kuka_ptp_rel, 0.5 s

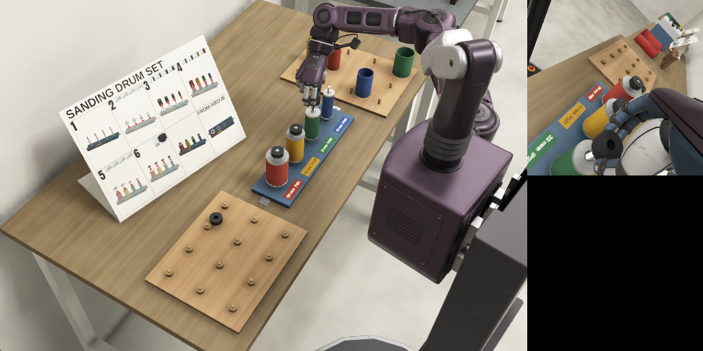R joints 93 54 -105 71 133 -81 -96, 490 -268 147, -1 0 -100, -25 97 0, 24, tips 12 21 104, 20 58 105, 5 57 105, -9 36 48, -19 35 43. Torso joints 732. Base. Camera -155 659 1107, 44 -50 -74, -75 -66 0

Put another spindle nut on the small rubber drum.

PTP_REL {A1 -1.73, A2 -1.11, A3 0.06, A4 -1.79, A5 -0.10, A6 -0.11, A7 -0.67}
GRIP(10.1)
SET_thumb({thumb_x -0.5, thumb_y -15.2, thumb_z 6.0})
SET_index({index_x 0.6, index_y 7.8, index_z 3.1})
SET_middle({middle_x 0.4, middle_y 6.6, middle_z 2.3})
SET_little({little_x 0.7, little_y 1.1, little_z -1.1})
